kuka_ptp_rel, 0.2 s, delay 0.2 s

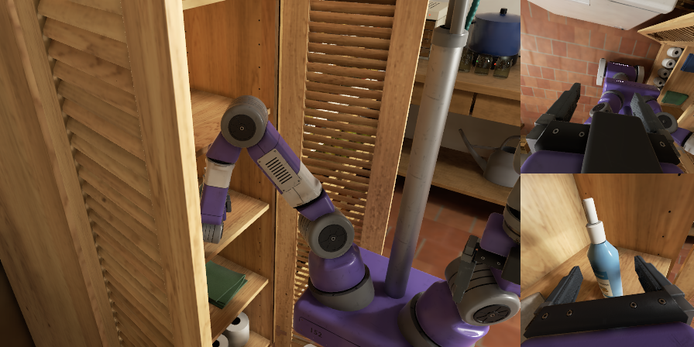R joints 44 13 -19 138 -99 78 -13, 1 -564 880, -74 -62 -26, -64 77 1, 94. L joints -53 -7 -24 87 -21 109 24, 290 199 1165, 0 0 -100, 0 -100 0, 94. Torso joints 83. Camera 800 161 1610, -71 -48 -51, -56 83 0

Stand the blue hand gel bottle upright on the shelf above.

R: PTP_REL {A1 1.20, A2 0.61, A3 -0.91, A4 -0.69, A5 -1.64, A6 -1.34, A7 0.34}
